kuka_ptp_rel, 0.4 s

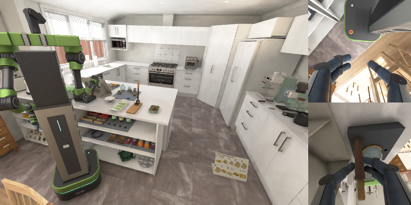R joints 31 -13 126 21 -65 -157, 460 -315 1044, 39 45 -81, -75 66 1, 18, tips 0 -18 146, 12 17 146, -12 17 146. L joints -4 -51 116 3 -105 4, 37 219 834, 0 0 -100, -100 0 0, 40, tips 0 29 145, 12 -28 146, -12 -28 146. Torso joints 761. Base. Camera -1361 -291 1675, 79 -43 -44, -46 -89 4

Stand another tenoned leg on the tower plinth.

R: GRIP(43.4)
R: SET_thumb({thumb_x 0.0, thumb_y -12.8, thumb_z 0.2})
R: SET_index({index_x 0.0, index_y 11.6, index_z 0.1})
R: SET_middle({middle_x 0.0, middle_y 11.6, middle_z 0.2})
L: PTP_REL {A1 -0.08, A2 0.02, A3 -0.03, A4 0.06, A5 0.01, A6 0.08}
L: GRIP(39.9)
